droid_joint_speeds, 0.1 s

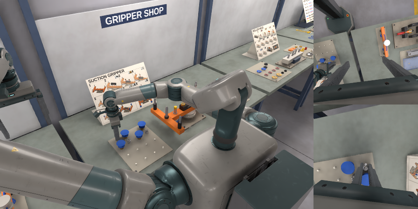R joints 87 -2 -93 67 -91 86 -6, 650 115 34, 0 0 -100, 97 -25 0, 19. L joints -23 131 31 88 127 -92 18, 544 472 375, 0 0 -100, 0 100 0, 128. Torso joints 681. Base. Camera -194 397 887, 67 -44 -59, -56 -83 -2

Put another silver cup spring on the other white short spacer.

[0.23, 0.06, 0.14, 0.13, 0.16, 0.21, 0.07, 1.00, 0.00, 0.00, 0.00, 0.00, 0.00, 0.00, 0.00, 0.00, 0.000, 0.000, 0.000, 0.00]
